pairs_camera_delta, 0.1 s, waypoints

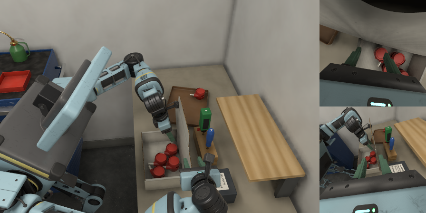R 107 179 869, -9 -30 95, 99 -8 6, 35. L 51 121 1228, 36 65 67, 15 67 -73, 66. Base. Camera 1788, -2 -74 -68

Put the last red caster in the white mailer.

R: position x=+0 y=-1 z=+0 rotation rx=-0.2 ry=+0.1 rz=+0.1 | L: position x=-12 y=-43 z=+43 rotation rx=+0.0 ry=-0.2 rz=-0.1 | base forward=-1 left=+0 turn_left=+0.0
